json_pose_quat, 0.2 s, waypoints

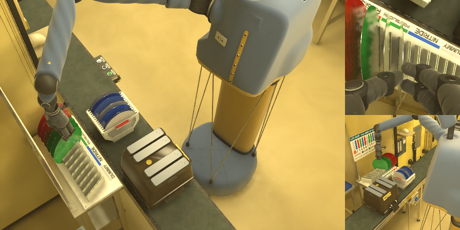R 860 -363 299, 0 5 -100, -20 98 5, 0, tips 0 -10 176, 15 8 178, -15 8 177. Base. Camera 1188 581 1811, -41 -36 -84, -68 73 2
{"arm": {"position": [0.860, -0.363, 0.299], "rotation": [0.001, -0.098, 0.995, 0.027], "gripper": 0.000, "thumb": [0.000, -0.010, 0.176], "index": [0.015, 0.008, 0.178], "middle": [-0.015, 0.008, 0.177]}, "base": [0.000, 0.000, 0.000]}

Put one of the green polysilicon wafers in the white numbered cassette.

{"arm": {"position": [0.860, -0.363, 0.315], "rotation": [0.002, -0.098, 0.995, 0.033], "thumb": [0.000, 0.006, 0.168], "index": [0.015, -0.005, 0.172], "middle": [-0.015, -0.005, 0.171]}}
